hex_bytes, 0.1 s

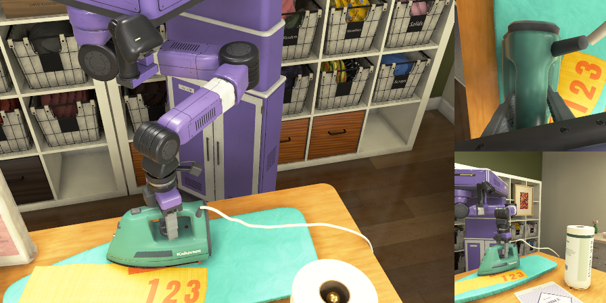R -149 835 729, 0 100 0, 46 0 -89, 48. Camera 958, 0 63 77, 100 0 0

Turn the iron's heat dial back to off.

800800800800800800955
